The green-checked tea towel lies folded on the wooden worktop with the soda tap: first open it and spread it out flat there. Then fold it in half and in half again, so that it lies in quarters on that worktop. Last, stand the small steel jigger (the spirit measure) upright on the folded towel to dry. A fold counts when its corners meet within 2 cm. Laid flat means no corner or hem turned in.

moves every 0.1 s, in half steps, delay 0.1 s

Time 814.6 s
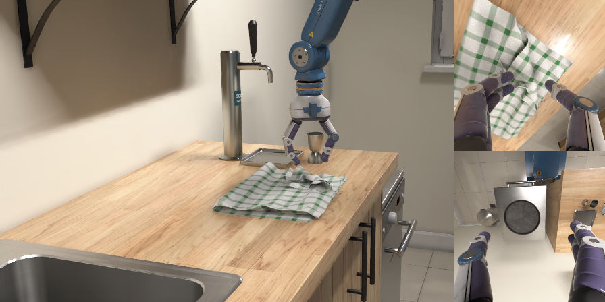C513 R593499740500600499458499409126t500425646i512574647m488574647e672431703 L542588605500600501599500512050t500534645i512467646m488467646e584461576

L466496472497472501500
L474496478499478502500
L488496485
hold
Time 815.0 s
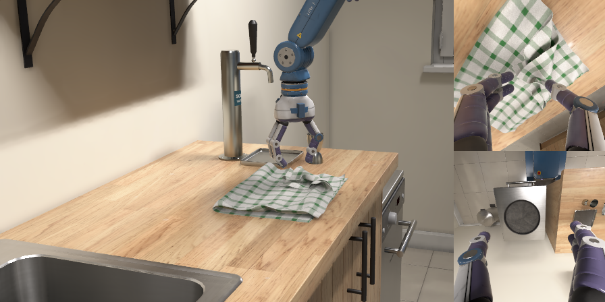C513 R593499740500600499458499409126t500425646i512574647m488574647e672431703 L533587601500600501595500531050t500534645i512467646m488467646e583464575

L506496492498498499500
hold
L507498493
L507498493499500502500
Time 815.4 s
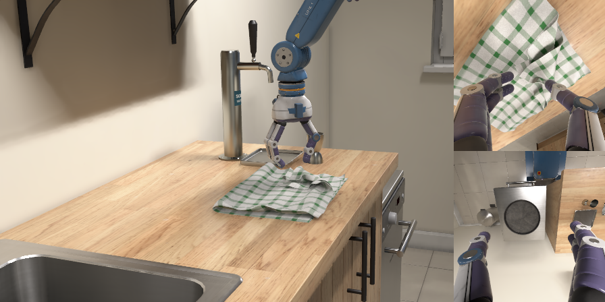C513 R593499740500600499458499409126t500425646i512574647m488574647e672431703 L532587601500600500594499533050t500534645i512467646m488467646e582465575

hold
L504498491499496502500t500488500i500511500m500511500
L501502488499492502500
L498508484498486503500t500493500i500507500m500507500
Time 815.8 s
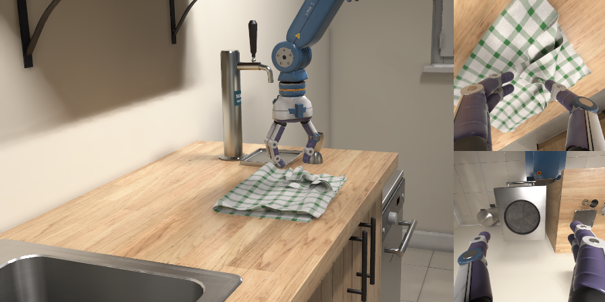C513 R593499740500600499458499409126t500425646i512574647m488574647e672431703 L532587601499600500594500534047t500532645i512469646m488468646e582465575

L497512483497482505500t500494498i500504499m500505499
L494512484496480507500t500498500i500503500m500503500
L494512484496480507500t500494498i500504499m500504499
L496512485497482505500t500488496i500509498m500509498
